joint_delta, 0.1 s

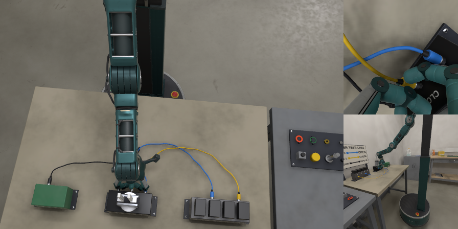R joints -5 38 37 2 -96 6, 563 44 850, 32 -1 -95, 95 -1 32, 21, tips 0 29 105, 12 7 133, -11 7 133. Torso joints 809. Base. Camera 731 146 2020, -36 2 -93, -6 100 4

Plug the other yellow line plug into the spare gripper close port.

R501516469500516499485t500500500i489493492m512493490 B500500500
